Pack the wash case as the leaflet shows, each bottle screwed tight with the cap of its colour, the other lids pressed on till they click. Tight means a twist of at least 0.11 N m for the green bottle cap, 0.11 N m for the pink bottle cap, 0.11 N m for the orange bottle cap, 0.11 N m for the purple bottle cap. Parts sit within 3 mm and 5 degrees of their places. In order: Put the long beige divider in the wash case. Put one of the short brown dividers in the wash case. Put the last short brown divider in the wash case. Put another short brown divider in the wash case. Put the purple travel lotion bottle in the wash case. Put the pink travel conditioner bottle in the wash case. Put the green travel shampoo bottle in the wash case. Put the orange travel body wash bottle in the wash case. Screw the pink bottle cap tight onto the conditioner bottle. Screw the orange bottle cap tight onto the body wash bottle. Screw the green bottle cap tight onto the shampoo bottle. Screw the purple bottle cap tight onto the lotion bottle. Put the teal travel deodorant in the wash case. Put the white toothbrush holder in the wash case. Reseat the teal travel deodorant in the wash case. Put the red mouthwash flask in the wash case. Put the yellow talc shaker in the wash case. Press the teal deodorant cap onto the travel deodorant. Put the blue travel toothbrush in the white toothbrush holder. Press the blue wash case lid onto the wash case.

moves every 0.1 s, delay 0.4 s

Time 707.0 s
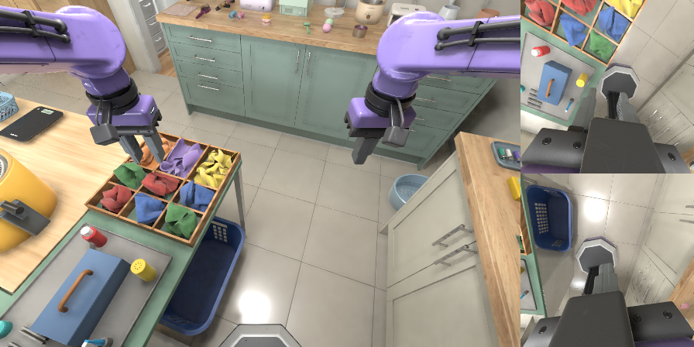C552 R552592329500600499600500500000e592511256 L445591329501600500600499500035e421506252 E500552

Le496502500 B500500537
R497500502 B500500548
L497502502 B500500558
R497500501 B500500567
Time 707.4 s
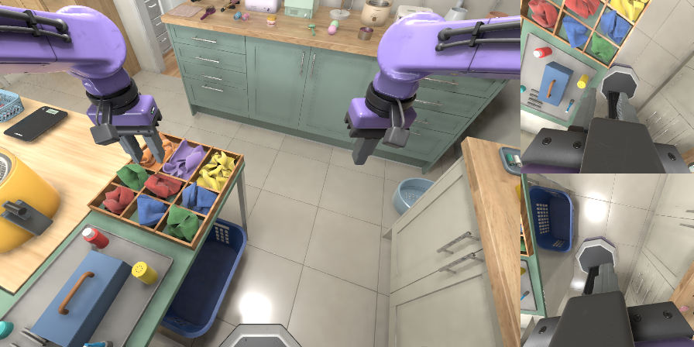C552 R552592329500600500600500500000e592511259 L445591329500600500600500500035e422506255 E500552

R499499499 L499499498 B500500573
B500500576
B500500578
B500500577
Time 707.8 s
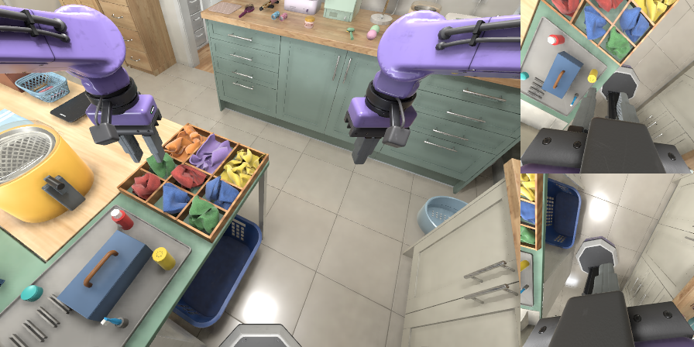C552 R552592329500600500600500500000e593511256 L445591329501600500600499500035e422506255 E500552

B500500574
R500500500 B500500568
B500500561
B500501551
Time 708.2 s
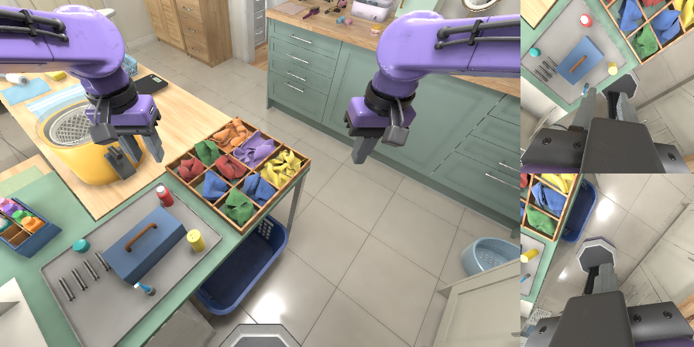C552 R552591329500600500600500500000e593511257 L445590329501600500600499500035e422506256 E500552

B500501540
R502500500 B500501527
L502500501 B500501514
R503500499 Le505498501
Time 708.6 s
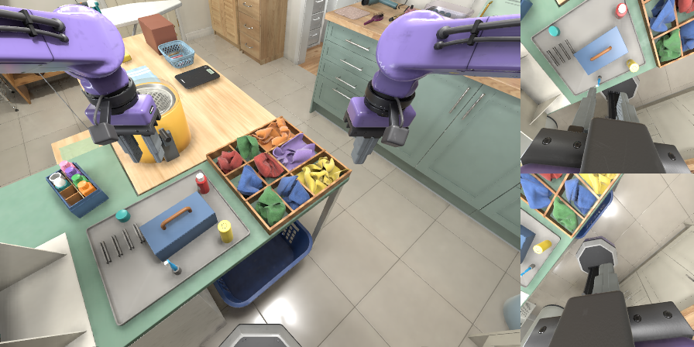C552 R552591329500600500600500500000e592511258 L445591329501600500600499500035e422506255 E500552

hold
hold
hold
R499500500 L500500500
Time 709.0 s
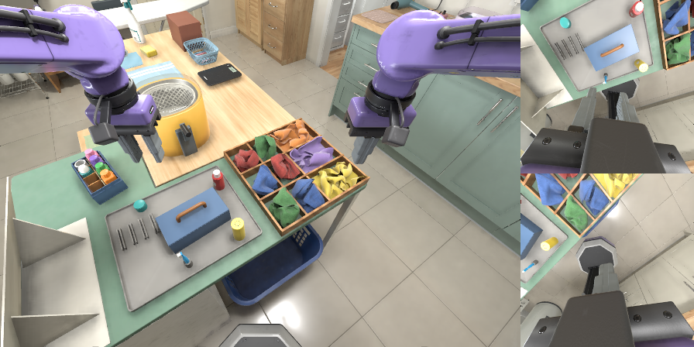C552 R553591329500600500600500500000e592511259 L445591329501600500600499500035e421506254 E500552

hold
hold
hold
R494504500500497500540 L502504504500502500505 B500500500
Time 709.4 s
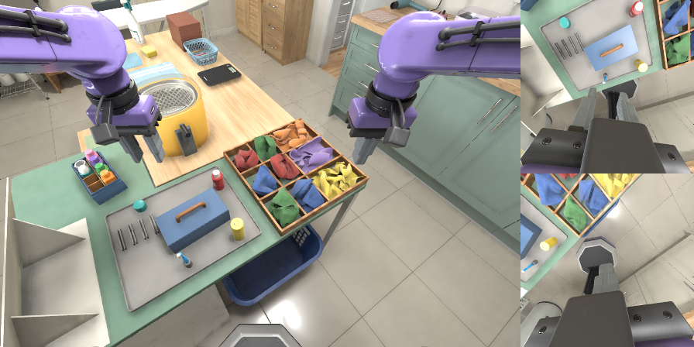C552 R553592329500600500600500500000e592511259 L445591329501600500600499500035e422506254 E500552

R487509500500494500540 L504509509500504500500
R477516500500490500540 L506516517500506500500
R471520501500488500517 L507522523500508500500
R464525500500485500500 L509527528500510500500
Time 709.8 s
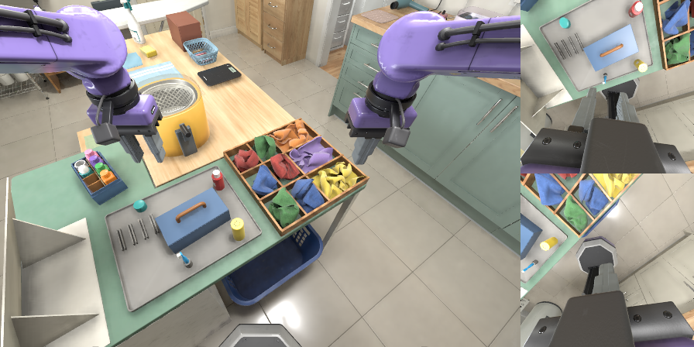C552 R553592329500600500600500500000e592511259 L445591329501600500600499500036e422506254 E500552

R459527499500483500500 L511530531500512500500
R456529498500481500500e481509528 L513531533501513500500
R455530497500480501500 L514531533501513500500
R455530498500480501500 L514531533501513500500
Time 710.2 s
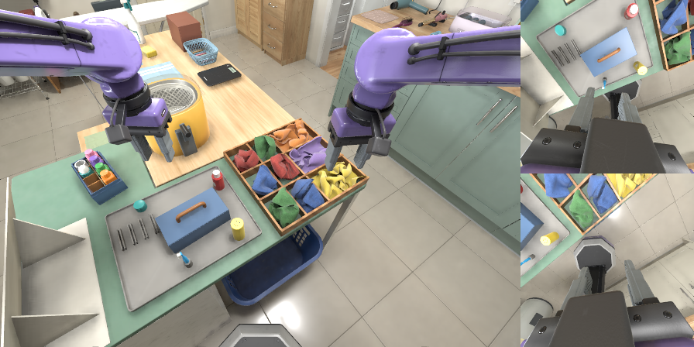C552 R545597329500600500599500512054e589512263 L447596335500600500600499493040e423508260 E500552

R455530498500481501500 L513531533501513500500
R455530499501481501500 L512531533501513500500
R454531499501481501500 L512530533501513500500
R454531498501481501500 L512530532501512500500
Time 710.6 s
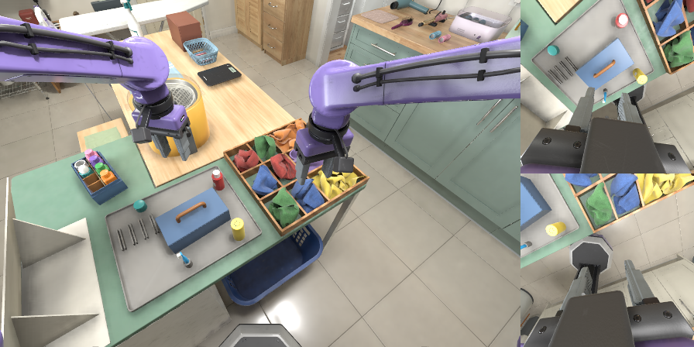C552 R530607328501600499594499533054e582514272 L452607346500600499598500478040e426514274 E500552

R454531497500481500500e469522525 L514530533501513500500
R455531498500481500500 L513531533501513500500
R455531499500481501500 L512532532501513500500
R459533500501481501500 L510535528501511500500
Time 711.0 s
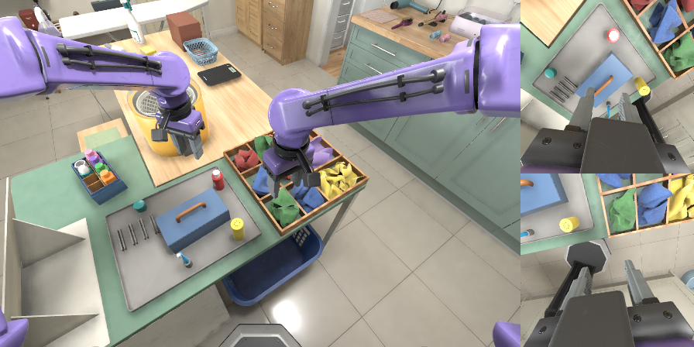C552 R514618328501600500584500554054e572519282 L456618357500600499593500463040e429523286 E500552

R463536500501483501500 L508539523501510500500
R471541500501485501500 L506542516501508500500
R477545501501487501500 L504543512501507500500
R483545501501489500500e480533514 L504542509501506500500
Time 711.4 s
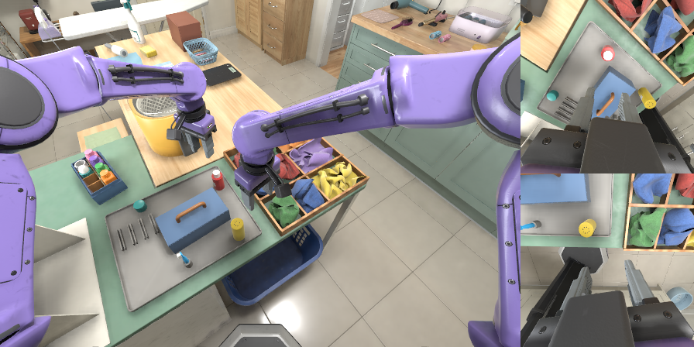C552 R499629327501600499570500572054e560527290 L460628368500600499586500450040e433536296 E500552

R486542500500490500500 L504539507501505500500
R489534500500492500500 L503532505501504500500
R492526500501494501500 L502524504501503500500
R495515500 L501514502
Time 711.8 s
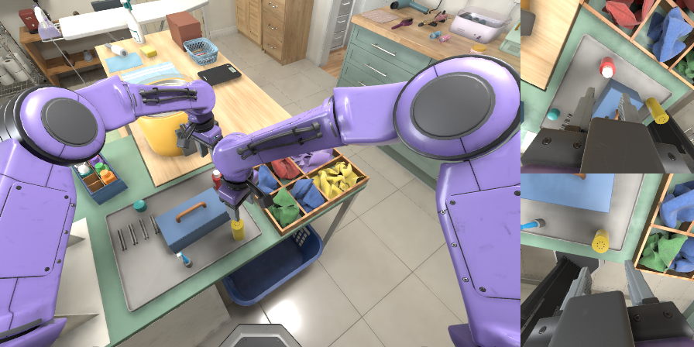C552 R489643327500600500556500583054e550537296 L462643374500600499581500442040e437549303 E500552

hold
L500501500500501500500
R500500500500500500500
hold
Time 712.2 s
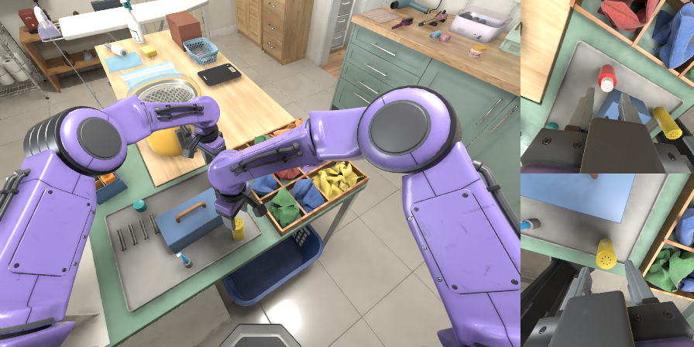C552 R485654327500600500548500588054e545547299 L463653376500600500578500438040e440558305 E500552

L500500500
R500501500 L500501500
R501502500
R501504500 L500503500
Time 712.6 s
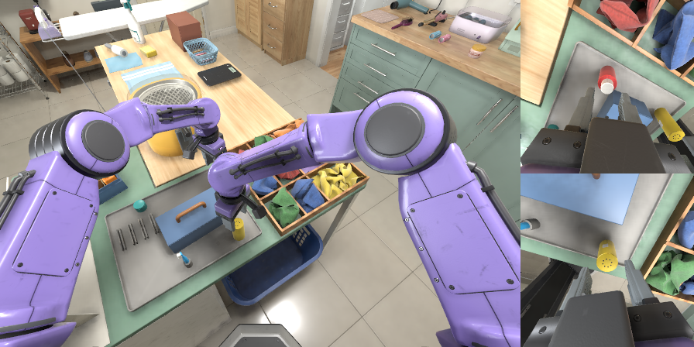C552 R485655327500600500547500588054e544548300 L463654376500600500578500437040e440560306 E500552

R500505500 L501505500
R500506499 L500507500
R500506499 L500506500
R500506500 L500506499
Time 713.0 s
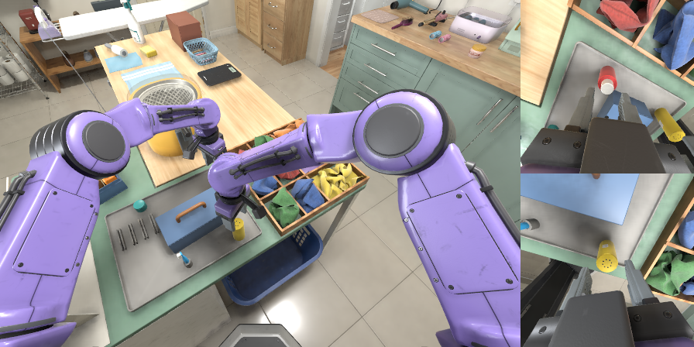C552 R485656327500600500547500588054e544548300 L463655376500600500578500437040e440560306 E500552

R500507500 L501506499
R500507500 L501507499
R500508499 L500507500
R500508499 L500506500
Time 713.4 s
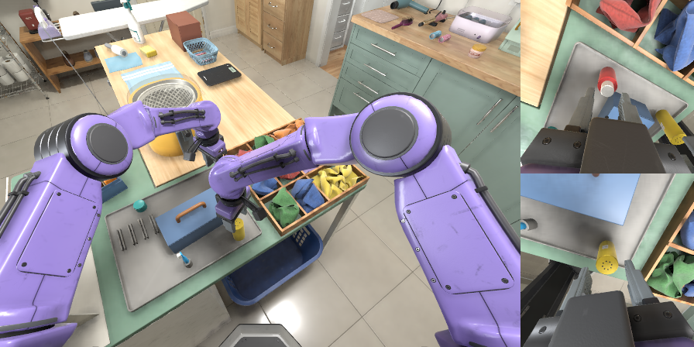C552 R485658327500600500547500588054e544549300 L463657376500600500578500437040e440561306 E500552

R500508500 L500506500
R500507500 L500506500
R500507500 L500507500
R500507500 L500507500
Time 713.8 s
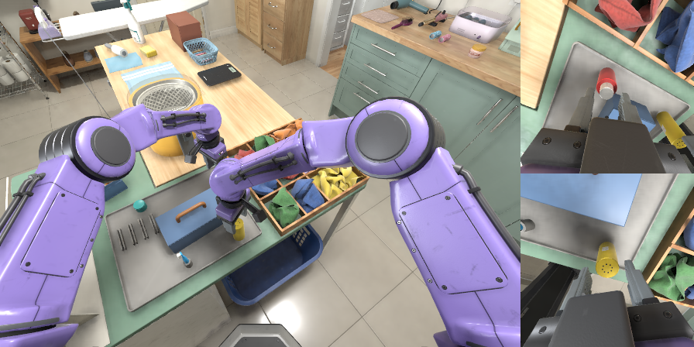C552 R485660327500600500547500588054e543551300 L463659376500600500578500437040e440563306 E500552

R500507500 L500506500
R499507500 L500506500
R500506500 L500506499
R500506500 L500507499
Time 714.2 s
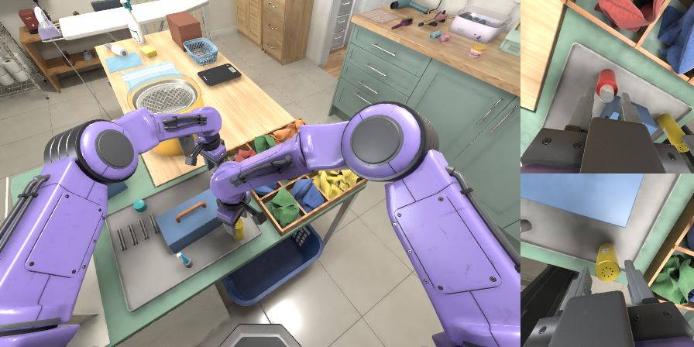C552 R485663327500600500547500588054e542552300 L463661376500600500578500437040e441564306 E500552

R500506500 L500507500
R500507499 L500506500
R500506499 L500505500
R500505500 L500504500
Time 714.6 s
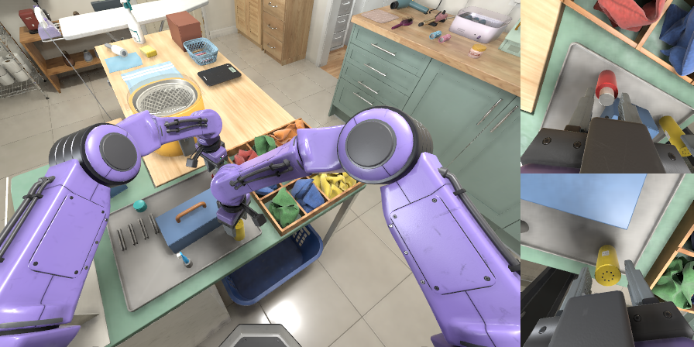C552 R485665327500600500547500588054e541554301 L463663376500600500578500437040e441566307 E500552

R500503500
hold
hold
R500500500500500500460 L500500500500499500460
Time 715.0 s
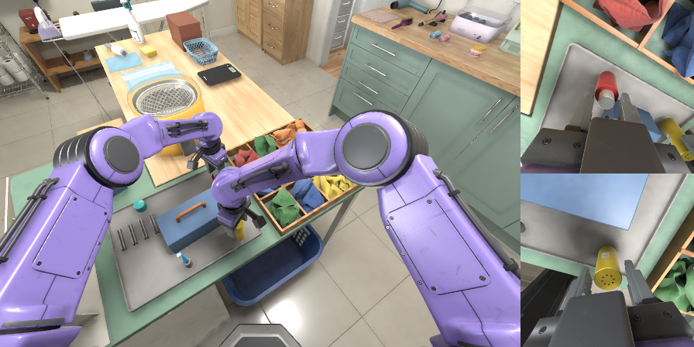C552 R485668327500600500547500588054e541556301 L463666376500600500578500437040e441568307 E500552

R500500500500500500460
R500500500500500500462
hold
hold
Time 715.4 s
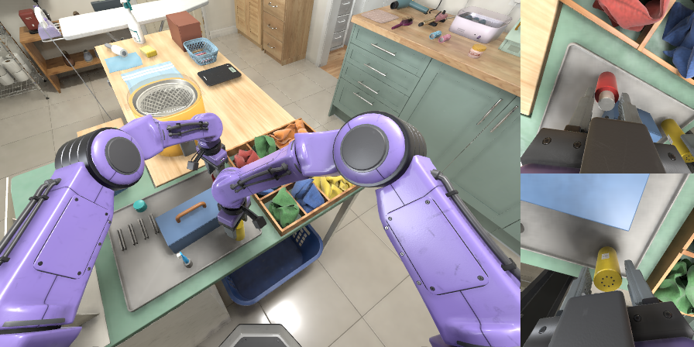C552 R485668327500600500547500588051e540556301 L463666376500600500578500437037e442568307 E500552

hold
R500494500 L500495499
R500488500 L500490499
R500480500 L500482500
R500473499e509484498 L500476500e493484498
R501467499e511481497 L500470500
R500462499e511478496 L501466500
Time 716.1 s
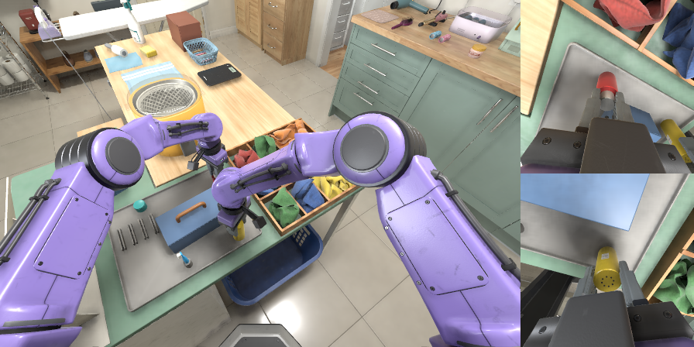C552 R485668327500600500547500588038e541556301 L463666376500600500578500438023e442568307 E500552

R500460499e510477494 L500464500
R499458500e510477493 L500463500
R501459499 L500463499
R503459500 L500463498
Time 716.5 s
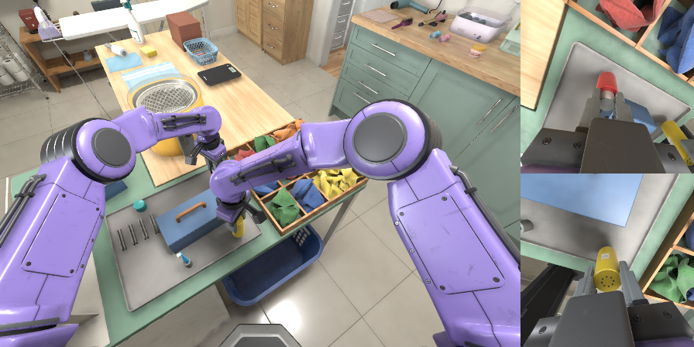C552 R485660327500600501547500588038e543550300 L463659376500600500578500438023e440563306 E500552

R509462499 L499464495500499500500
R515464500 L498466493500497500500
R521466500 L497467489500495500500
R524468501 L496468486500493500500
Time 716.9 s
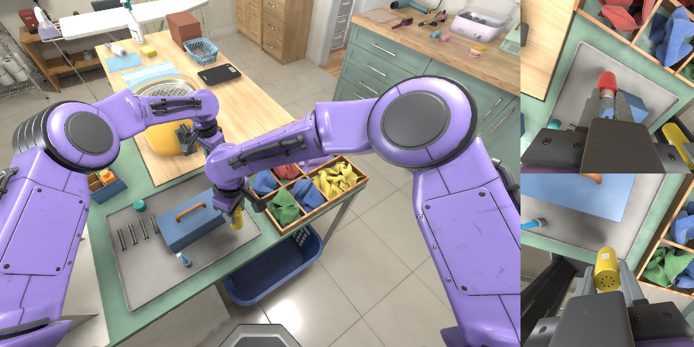C552 R485646327500600501547499588038e547542298 L463646376500600500578500438024e438555304 E500552

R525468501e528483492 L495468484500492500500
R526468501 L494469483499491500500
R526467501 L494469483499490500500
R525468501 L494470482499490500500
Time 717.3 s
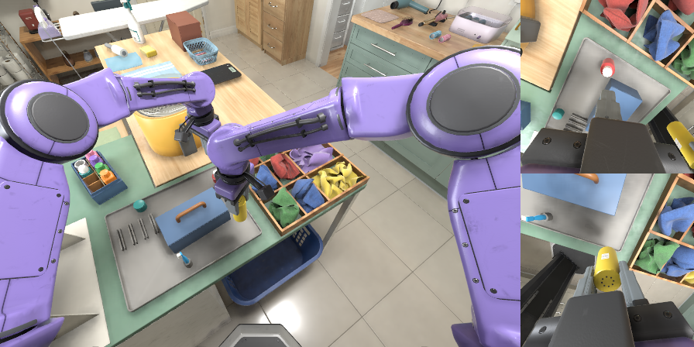C552 R489633327500600501547500588038e553534294 L463634374500600501580500440000e436545301 E500552

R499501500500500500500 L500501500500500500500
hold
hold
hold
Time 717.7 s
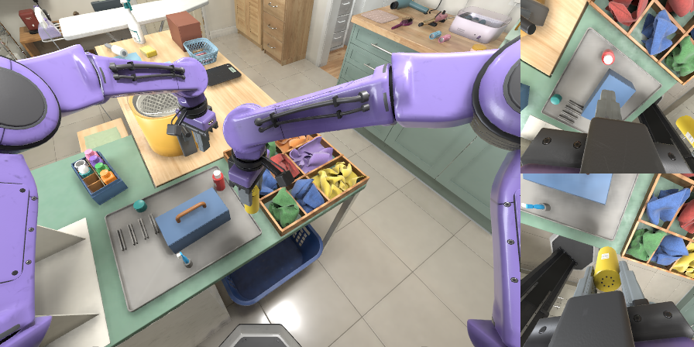C552 R498622327500600501547500588038e563528291 L461624368500600501586500449000e434535296 E500552

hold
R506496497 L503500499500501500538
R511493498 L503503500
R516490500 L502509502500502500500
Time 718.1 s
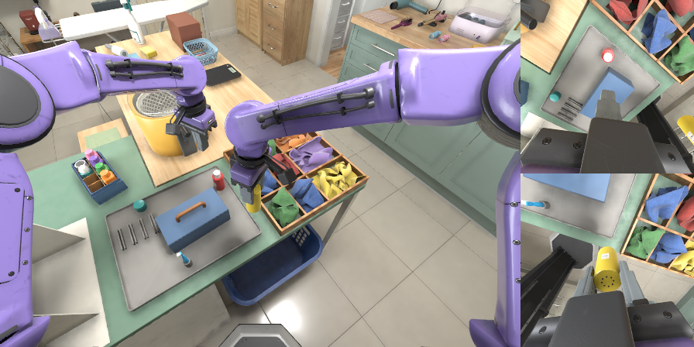C552 R497622327500600500547500588038e562528291 L461624368500600501586500449000e434535296 E500552

R520489502 L501513504
R525487501e524494493 L501515505500502500500
R528484500e527494491 L502516505500502500500
R531483499 L503517505500503500500
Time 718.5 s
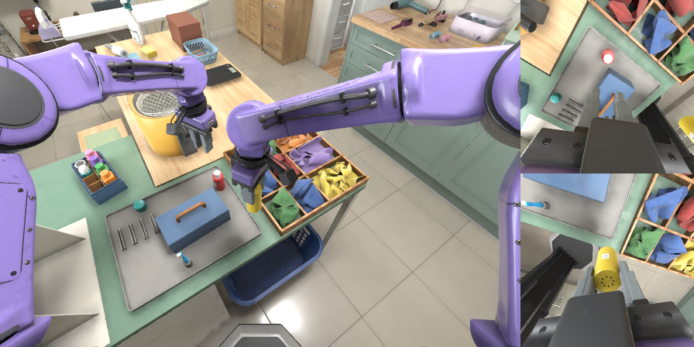C552 R498621327500600501547499588038e563527291 L461624369500600501585500448037e434536297 E500552

R532482499 L503517505
R532482501 L502518505501503500500
R531481502 L502518505
R530481502 L502518505500503500500
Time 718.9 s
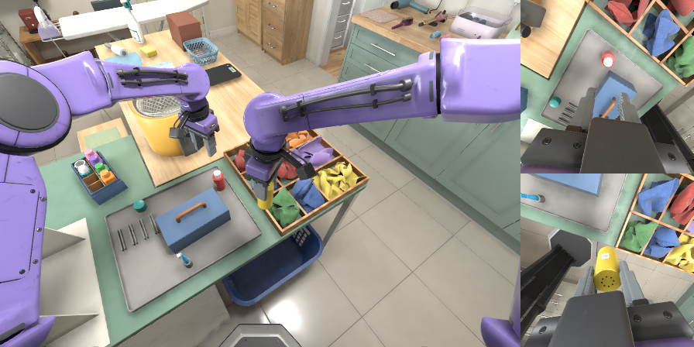C552 R507617327499600501548500588038e571525288 L462629370500600500584500446038e435539298 E500552

R529481502 L503518504500503500500
R529482501e524499487 L503518504500503500500
R530483501 L502517504
R530482501 L502517504500502500500
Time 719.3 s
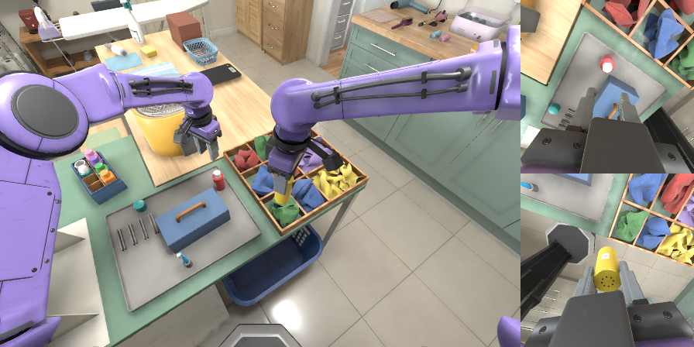C552 R517611328499600501547500588038e581522283 L462635372500600501582500443038e436544301 E500552

R530481501 L502518503500502500500
R529481500 L502518502500502500500
R529482500 L501518502
R530482500 L501518502501502500500
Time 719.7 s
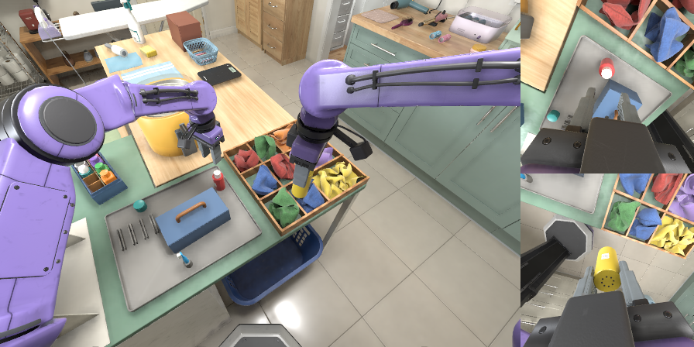C552 R528604328499600501547500588038e589522278 L463641374500600500581500441038e437549303 E500552

R530483500e520503486 L501518502
R528484499e519504487 L501517501
R525485500500499499500 L500515501500501500500
R521488500 L500513501
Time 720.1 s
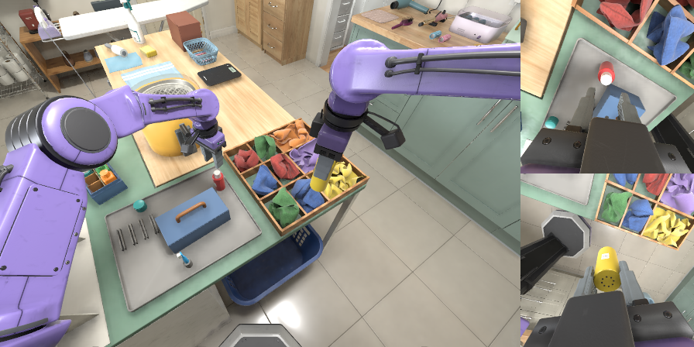C552 R538598328499600501547500588038e597521272 L464648374500600500579500439038e439554304 E500552

R517491500 L500509501500501500500
R510495500 L500505500
L500502500
hold
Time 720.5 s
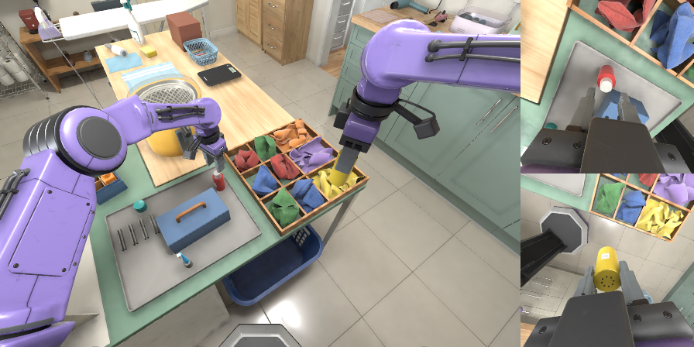C552 R547593328499600501547500588038e603523267 L464654375500600500578500438038e440558305 E500552

hold
hold
L500501499
L500503499
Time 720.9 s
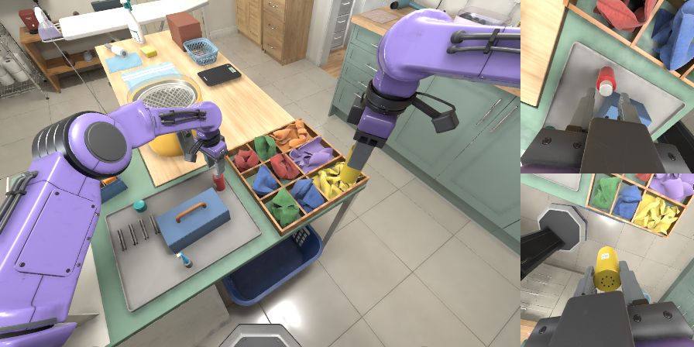C552 R552591328500600501547499588038e606523265 L464656375500600500578500437038e440560306 E500552

L499505499
L499506500500499500500
L500507500
L500507500
L501507500500499500500
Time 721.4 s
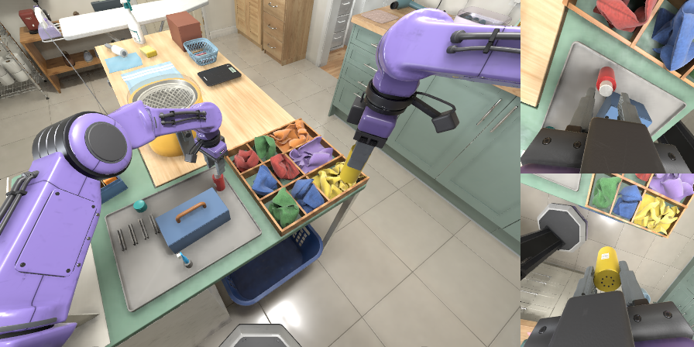C552 R552591328500600501547499588038e606523265 L464657375500600500578500437038e440560306 E500552

L500506500
L500506500
L499507499
L500507499
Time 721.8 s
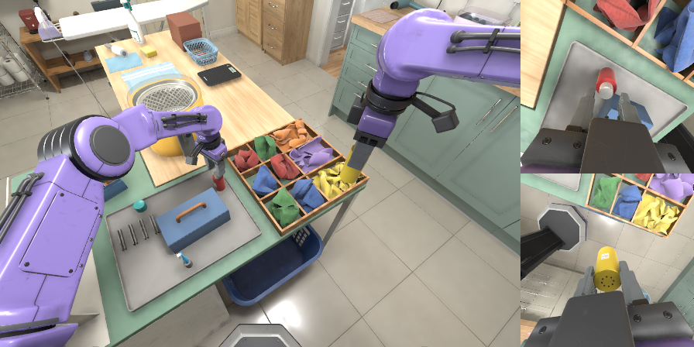C552 R552591328500600501547499588038e606523265 L464659375500600500578500438038e441562306 E500552

L500507500
L500507500
L500507500
L499507500
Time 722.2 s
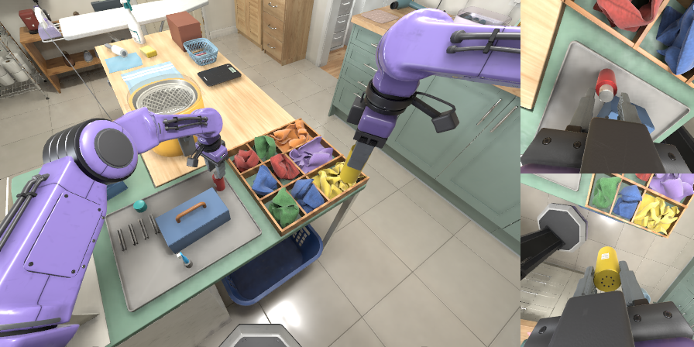C552 R552591328500600501547499588038e606523265 L464662375500600500579500438038e441564306 E500552

L499507500
L500506500
L500504500
L500502500
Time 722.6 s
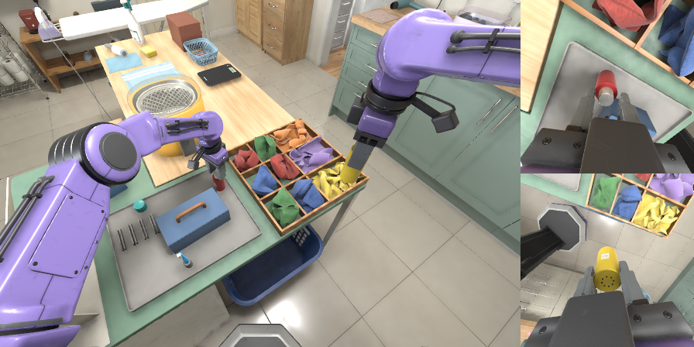C552 R552591328500600501547499588038e606523265 L464664375500600500579500438038e441566307 E500552

L500501500
hold
hold
L500500500500500500462
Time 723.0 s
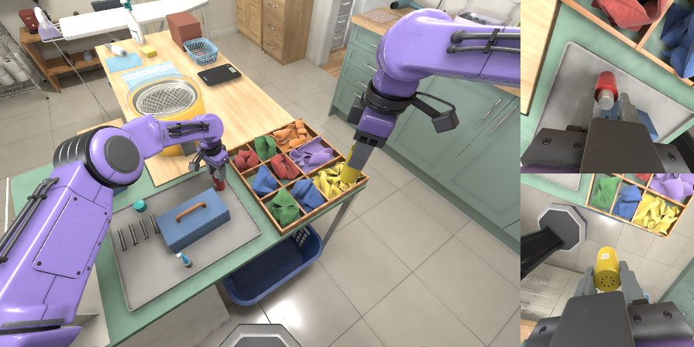C552 R552591328500600501547499588038e606523265 L464666375500600500579500438038e442567307 E500552

hold
hold
hold
hold
hold
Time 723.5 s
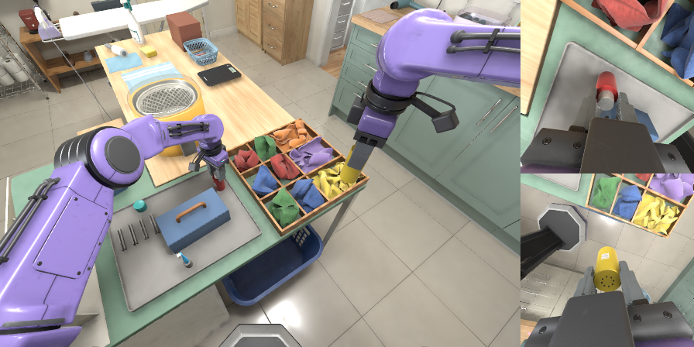C552 R552591328500600501547499588038e606523265 L464666375500600500579500438024e442568307 E500552

L500499500
hold
L500497500
L500496500
L500495500
L500495500
L500495500
L499495499
L499496499
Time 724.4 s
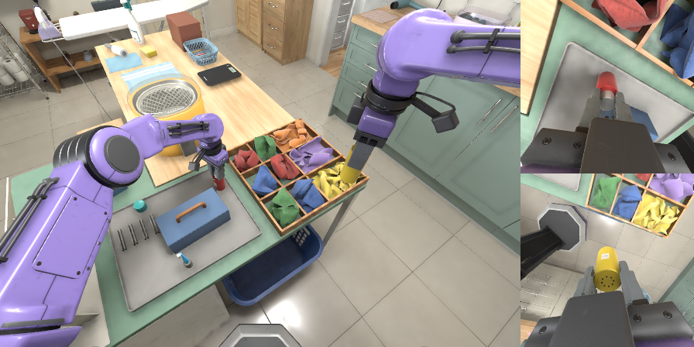C552 R552591328500600501547499588038e606523265 L464666375500600500579500438023e442567307 E500552

L499496499
hold
hold
hold
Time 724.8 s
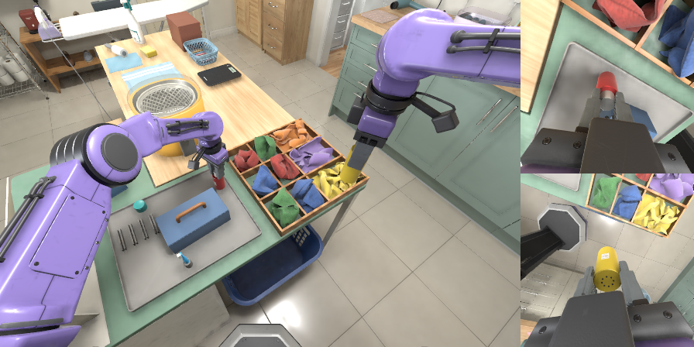C552 R552591328500600501547499588038e606523265 L464664375500600500579500438023e441566307 E500552

L500497500
L500493500
L500487500
L500482500
L500479499
